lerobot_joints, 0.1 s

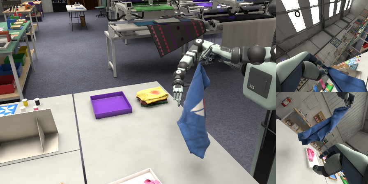R joints 120 67 40 114 -1 -17 -96, 491 -164 252, 25 43 -87, 42 76 50, 15, tips 13 20 104, 13 59 105, 6 36 62, -8 34 55. L joints 126 53 96 116 39 14 -54, 520 68 577, 59 -45 -67, -54 40 -74, 0, tips 14 -34 103, 15 -46 104, 6 -38 53, -8 -36 47. Torso joints 798. Base. Camera 1043 870 893, -26 -86 -44, -95 30 -3
{"right_j1.pos": 120.1, "right_j2.pos": 67.0, "right_j3.pos": 39.8, "right_j4.pos": 114.4, "right_j5.pos": -1.1, "right_j6.pos": -17.1, "right_j7.pos": -96.3, "right_grip.pos": 19, "right_thumb_x.pos": 12.7, "right_thumb_y.pos": 20.0, "right_thumb_z.pos": 104.2, "right_index_x.pos": 12.7, "right_index_y.pos": 58.6, "right_index_z.pos": 105.1, "right_middle_x.pos": 5.7, "right_middle_y.pos": 36.4, "right_middle_z.pos": 61.9, "right_ring_x.pos": -8.4, "right_ring_y.pos": 34.1, "right_ring_z.pos": 55.1, "left_j1.pos": 125.7, "left_j2.pos": 53.1, "left_j3.pos": 95.6, "left_j4.pos": 116.0, "left_j5.pos": 39.0, "left_j6.pos": 13.5, "left_j7.pos": -53.6, "left_grip.pos": 0, "left_thumb_x.pos": 13.6, "left_thumb_y.pos": -33.6, "left_thumb_z.pos": 103.2, "left_index_x.pos": 14.6, "left_index_y.pos": -45.7, "left_index_z.pos": 104.3, "left_middle_x.pos": 5.5, "left_middle_y.pos": -37.7, "left_middle_z.pos": 52.7, "left_ring_x.pos": -8.3, "left_ring_y.pos": -36.1, "left_ring_z.pos": 46.8, "t1.pos": 798.3, "forward.pos": 0.0, "left.pos": 0.0, "turn_left.pos": 0.0}

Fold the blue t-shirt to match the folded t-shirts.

{"right_j1.pos": 121.2, "right_j2.pos": 67.1, "right_j3.pos": 39.5, "right_j4.pos": 116.1, "right_j5.pos": -0.7, "right_j6.pos": -16.4, "right_j7.pos": -98.5, "right_grip.pos": 19, "right_thumb_x.pos": 12.8, "right_thumb_y.pos": 20.5, "right_thumb_z.pos": 104.2, "right_index_x.pos": 12.6, "right_index_y.pos": 58.7, "right_index_z.pos": 105.1, "right_middle_x.pos": 5.7, "right_middle_y.pos": 36.4, "right_middle_z.pos": 62.0, "right_ring_x.pos": -8.4, "right_ring_y.pos": 34.0, "right_ring_z.pos": 54.9, "left_j1.pos": 125.8, "left_j2.pos": 53.2, "left_j3.pos": 95.6, "left_j4.pos": 116.1, "left_j5.pos": 39.0, "left_j6.pos": 13.5, "left_j7.pos": -53.6, "left_grip.pos": 0, "left_thumb_x.pos": 13.7, "left_thumb_y.pos": -43.5, "left_thumb_z.pos": 99.3, "left_index_x.pos": 15.9, "left_index_y.pos": -35.6, "left_index_z.pos": 100.2, "left_middle_x.pos": 5.5, "left_middle_y.pos": -37.7, "left_middle_z.pos": 52.6, "left_ring_x.pos": -8.3, "left_ring_y.pos": -36.1, "left_ring_z.pos": 46.8, "t1.pos": 798.3, "forward.pos": 0.0, "left.pos": 0.2, "turn_left.pos": 0.0}
